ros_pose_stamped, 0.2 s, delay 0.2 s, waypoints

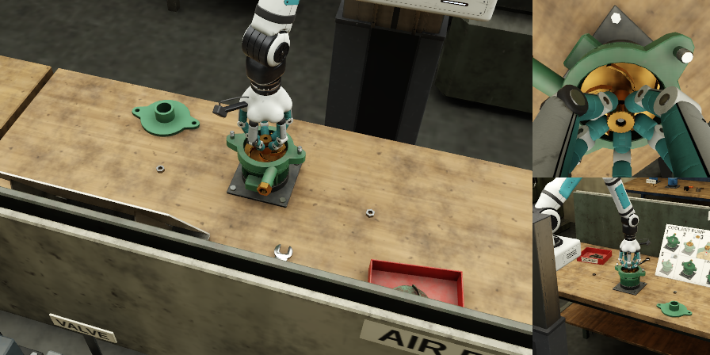R 477 -195 130, 0 0 -100, -97 26 0, 22, tips 0 -19 147, 18 -5 146, 11 16 146, -11 16 146, -19 -4 147. Base. Camera 1366 54 1090, -62 -17 -76, -27 96 1
pose: {position: {x: 0.4771, y: -0.1946, z: 0.1300}, orientation: {x: -0.610, y: 0.793, z: 0.001, w: 0.000}}
gripper: {position: 0.0224}
thumb: {thumb_x: 0.0000, thumb_y: -0.0190, thumb_z: 0.1471}
index: {index_x: 0.0179, index_y: -0.0051, index_z: 0.1464}
middle: {middle_x: 0.0106, middle_y: 0.0157, middle_z: 0.1463}
ring: {ring_x: -0.0107, ring_y: 0.0164, ring_z: 0.1461}
little: {little_x: -0.0189, little_y: -0.0043, little_z: 0.1470}
base: {forward: 0.0000, left: 0.0000, turn_left: 0.000}

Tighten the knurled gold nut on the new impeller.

pose: {position: {x: 0.4763, y: -0.1941, z: 0.1299}, orientation: {x: -0.746, y: 0.666, z: 0.002, w: -0.001}}
gripper: {position: 0.0262}
thumb: {thumb_x: 0.0000, thumb_y: -0.0211, thumb_z: 0.1462}
index: {index_x: 0.0199, index_y: -0.0055, index_z: 0.1458}
middle: {middle_x: 0.0121, middle_y: 0.0170, middle_z: 0.1456}
ring: {ring_x: -0.0120, ring_y: 0.0181, ring_z: 0.1452}
little: {little_x: -0.0210, little_y: -0.0046, little_z: 0.1461}
base: {forward: -0.0001, left: 0.0003, turn_left: -0.001}
